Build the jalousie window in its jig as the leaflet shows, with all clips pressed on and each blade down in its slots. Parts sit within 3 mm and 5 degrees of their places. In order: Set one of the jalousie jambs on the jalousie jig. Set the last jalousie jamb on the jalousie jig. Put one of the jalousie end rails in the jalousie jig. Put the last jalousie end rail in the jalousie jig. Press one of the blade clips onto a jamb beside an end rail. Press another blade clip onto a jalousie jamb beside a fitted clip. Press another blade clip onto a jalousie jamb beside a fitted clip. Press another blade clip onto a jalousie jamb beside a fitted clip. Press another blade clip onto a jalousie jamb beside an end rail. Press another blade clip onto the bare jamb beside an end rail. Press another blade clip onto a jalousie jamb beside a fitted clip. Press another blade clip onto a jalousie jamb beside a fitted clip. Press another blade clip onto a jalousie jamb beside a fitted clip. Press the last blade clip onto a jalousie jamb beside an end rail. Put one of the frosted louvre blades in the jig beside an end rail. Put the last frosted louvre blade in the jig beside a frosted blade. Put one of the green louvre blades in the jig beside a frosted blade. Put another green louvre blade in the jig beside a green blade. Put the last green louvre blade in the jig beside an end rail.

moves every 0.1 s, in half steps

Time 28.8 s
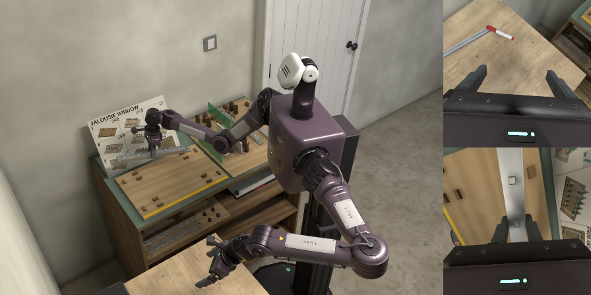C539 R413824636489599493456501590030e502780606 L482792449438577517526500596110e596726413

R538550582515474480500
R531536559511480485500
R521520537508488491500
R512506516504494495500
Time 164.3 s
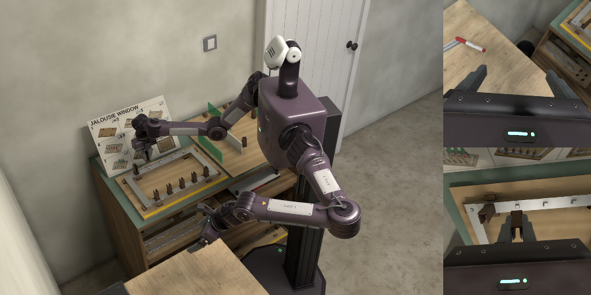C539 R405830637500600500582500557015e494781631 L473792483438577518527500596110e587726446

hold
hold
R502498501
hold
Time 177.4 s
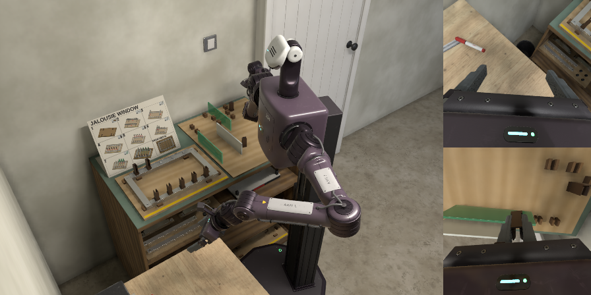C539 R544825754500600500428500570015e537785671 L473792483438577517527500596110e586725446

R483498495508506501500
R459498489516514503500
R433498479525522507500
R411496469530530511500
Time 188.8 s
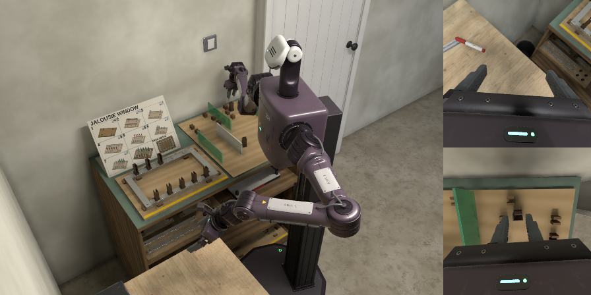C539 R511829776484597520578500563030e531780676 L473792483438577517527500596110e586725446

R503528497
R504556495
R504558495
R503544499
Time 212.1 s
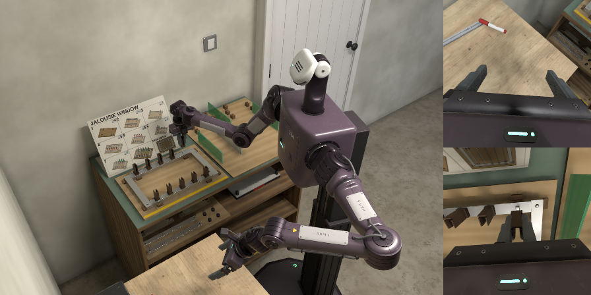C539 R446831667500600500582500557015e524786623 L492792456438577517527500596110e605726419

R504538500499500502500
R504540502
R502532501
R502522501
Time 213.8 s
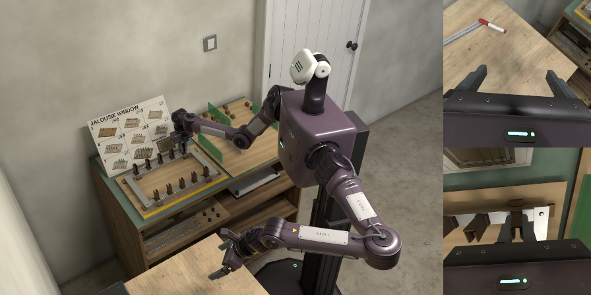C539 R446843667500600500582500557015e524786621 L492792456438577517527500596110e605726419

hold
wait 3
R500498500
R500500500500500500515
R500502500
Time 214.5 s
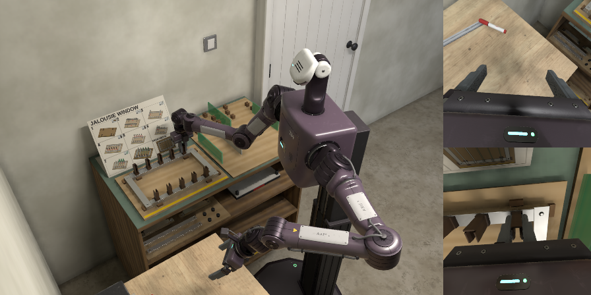C539 R446843667500600500582500557015e524786621 L492791456438576517527500596110e605726419

hold
hold
hold
hold
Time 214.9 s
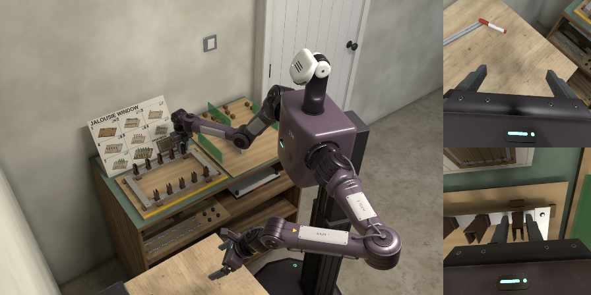C539 R446844667500600500582500557030e524786621 L492792456438577517527500596110e605726419

R504498500
hold
hold
hold
hold
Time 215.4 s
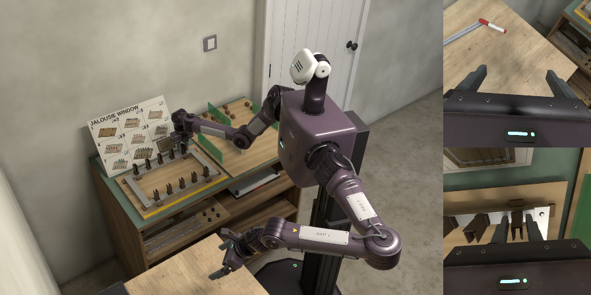C539 R446844667500600500582500557030e524786621 L492792456438577517527500596110e605726419

R502480501
R502458501
R507432505502500505500
R517420512507500510500
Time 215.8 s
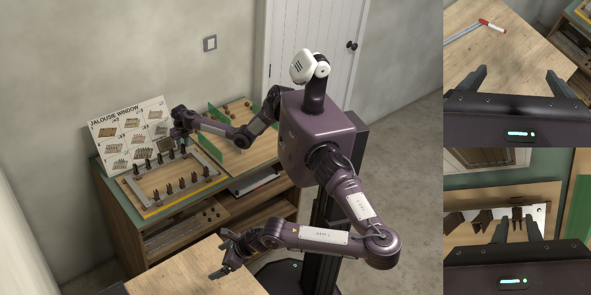C539 R446837667499600500582500557030e525787622 L492792456438577517527500596110e605726419

R546442529514500517500
R575474548523500523490
R594492559524500519500
R601498558519500513500
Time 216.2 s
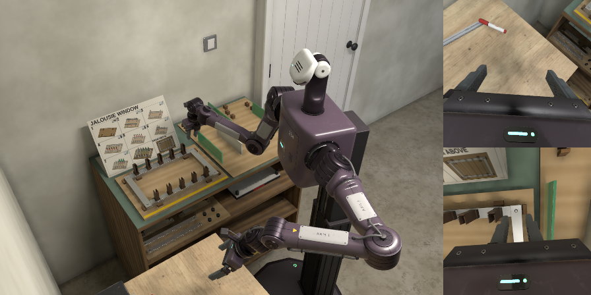C539 R458827675485598514582504557030e542794619 L492792456438577517527500596110e605726419

R603502554516500507500
R603504550517502505500
R604502546516502507500
R605502544516500507500
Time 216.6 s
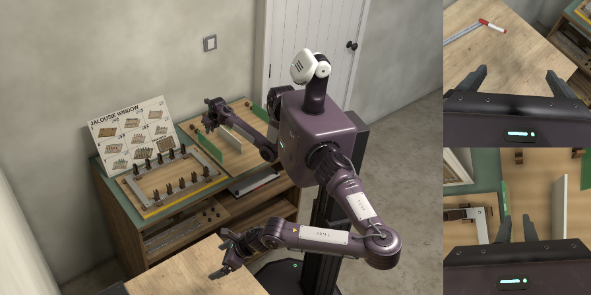C539 R484827688478594528582502558020e556798609 L492792456438577517527500596110e605725419

R601502538512500503500
R592504529503500497500
R568506519496500494500
R543506510490502493500
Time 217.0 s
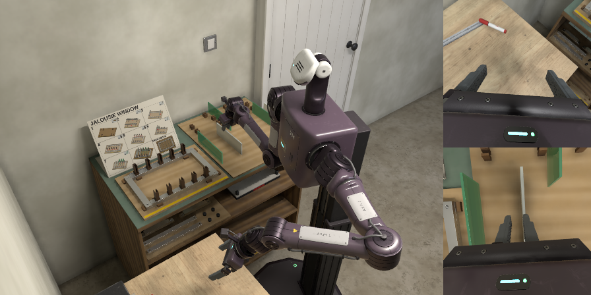C539 R503828694478592531581500558020e557798600 L492792456438577517527500596110e605725419

R522504505
R507502503496500498500
hold
hold
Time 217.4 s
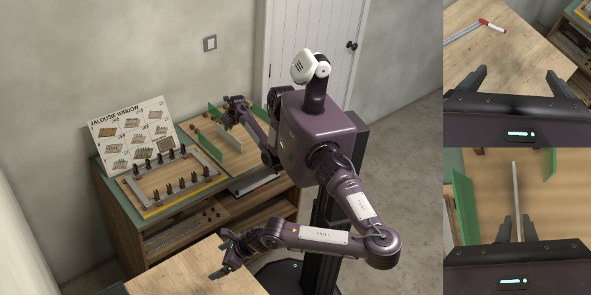C539 R506829694480594527582501558020e556798601 L492792456438577517527500596110e605725419

R502528501501502498500
R502556501
R502556501
R502544501
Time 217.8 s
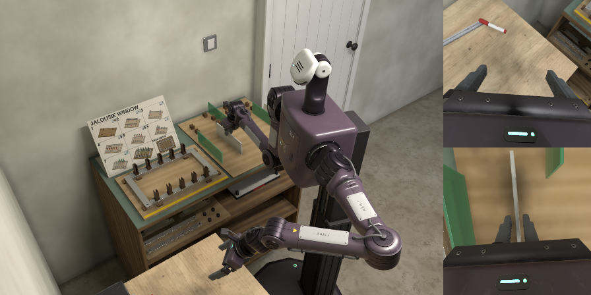C539 R506836694481594528582500557020e557798600 L492792456438577517527500596110e605725419

R502534501
R502526501
R502514501
hold
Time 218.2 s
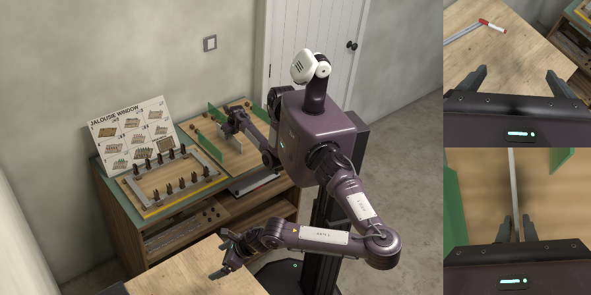C539 R506844694481594528582500557020e556798599 L492792456438577517527500596110e605725419

hold
R502500501500500500480
hold
hold
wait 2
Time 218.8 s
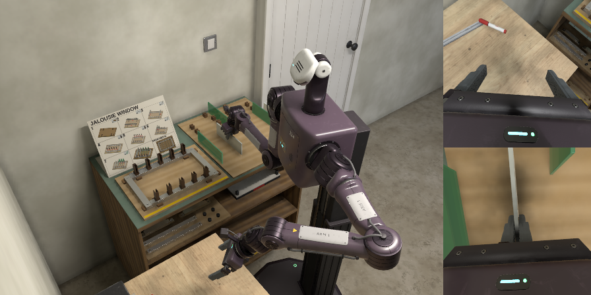C539 R506844694481594528582500557006e556798599 L492792456438577517527500596110e605725419

hold
R502498501
R502488501
R502474501
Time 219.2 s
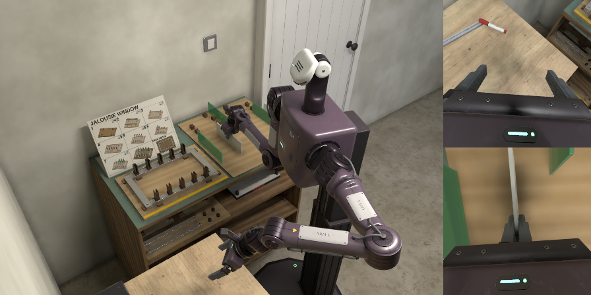C539 R506842694481594528582500557006e557798599 L492792456438577517527500596110e605725419

R502458501
R502450501
R502458501
R502472501
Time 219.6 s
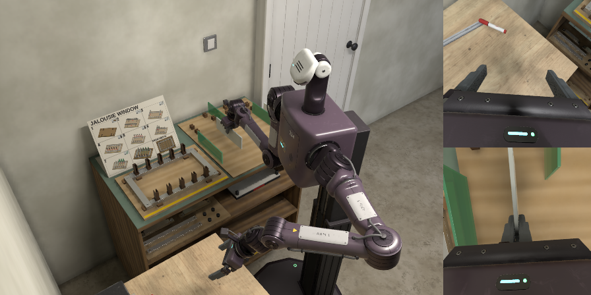C539 R506833694481594528582500557006e557798600 L492792456438577517527500596110e605725419

R502484501
hold
hold
hold
R486490492
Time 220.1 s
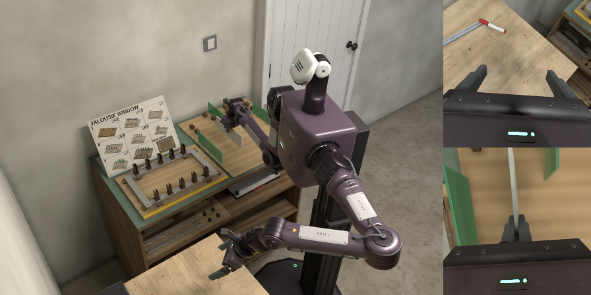C539 R505832694481594528582500557006e557798601 L492792456438577517527500596110e605725419

R468480484
R444470473
R426460461
R412456451
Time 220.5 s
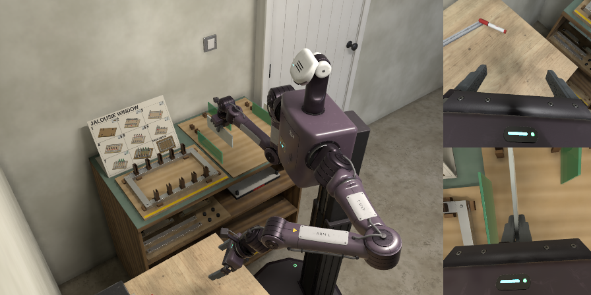C539 R493826688481594528582499557006e560798607 L492792456438577517527500596110e605725419

R410456447
R405464443
R405476438499500502500
R404484434
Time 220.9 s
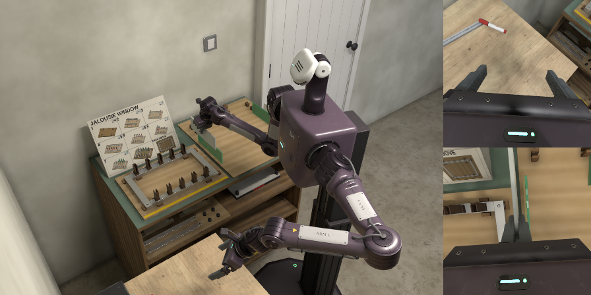C539 R470819674481594528582499557006e557796619 L492792456438577517527500596110e605725419

R406488430
R407490428
R410490427
R412492422
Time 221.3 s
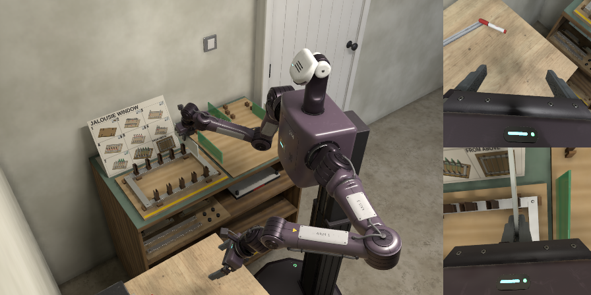C539 R451818660482594528583499556006e545793626 L492792456438577517527500596110e605725419

R413492420
R415492419
R417492415
R420494413
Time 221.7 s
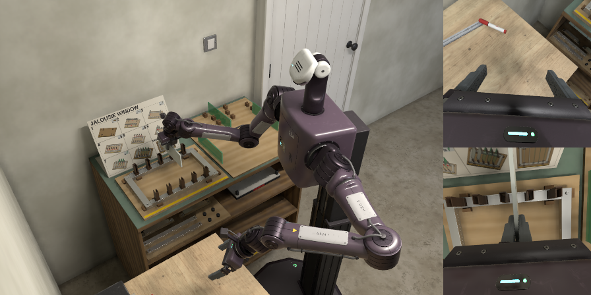C539 R430818640482594529583499556006e529788624 L492792456438577517527500596110e605726419

R424492410
R425492406
R427492407
R433492409
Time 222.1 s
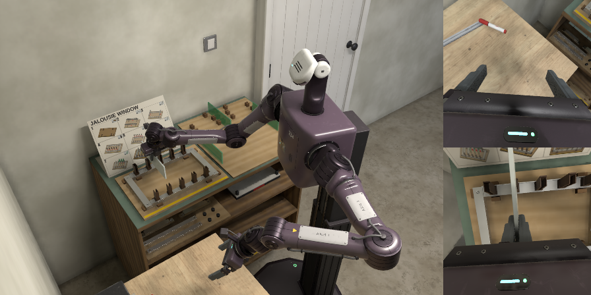C539 R413818620482594529583499556006e514780616 L492792456438577517527500596110e606726419

R443490416498498504500
R460490437
R475492458
R489494480
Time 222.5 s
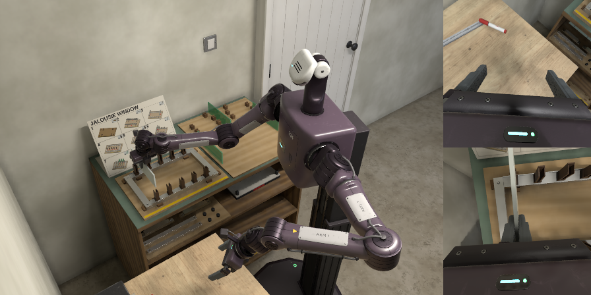C539 R405817607480594528582500557006e505774607 L492792456438577517527500596110e606726419

hold
hold
hold
hold
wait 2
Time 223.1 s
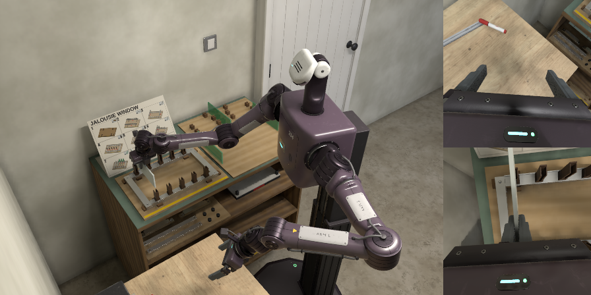C539 R405817607480594528582500557006e505773607 L492792456438577517527500596110e606726419

R504494502
hold
hold
hold
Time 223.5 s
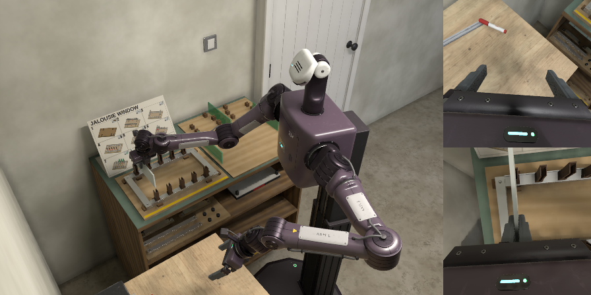C539 R405816607480594528582500557006e505773607 L492792456438577517527500596110e606726419

R504514502
R505528502
R505528502
R504518502
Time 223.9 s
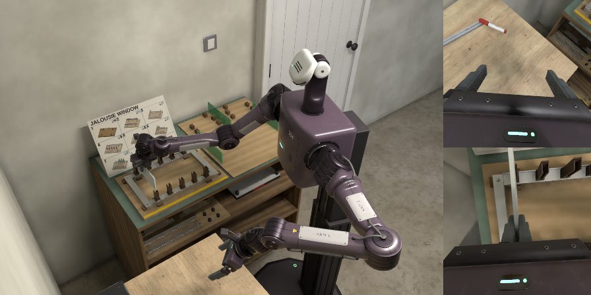C539 R405822607480594528582500557006e505774606 L492792456438577517527500596110e606726419

R504514502
R502514501
R503520499
R504524500
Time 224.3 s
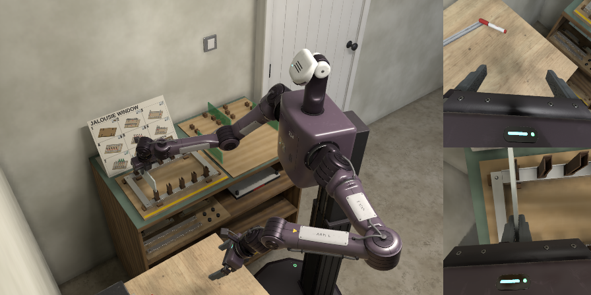C539 R405826607480594528582500557006e505774605 L492792456438577517527500596110e606726419

R504530502
R503532503
R504528502
R504520502
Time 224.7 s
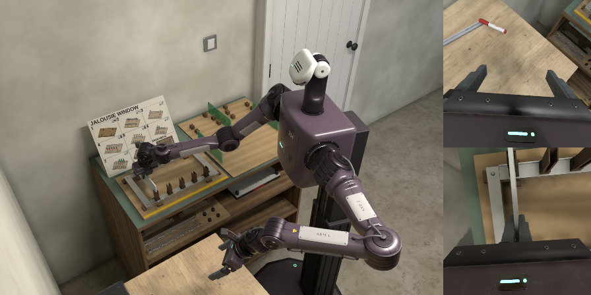C539 R405834607480594528582500557006e506775603 L492792456438577517527500596110e606726419

R504510502
hold
hold
R504500502500500500514
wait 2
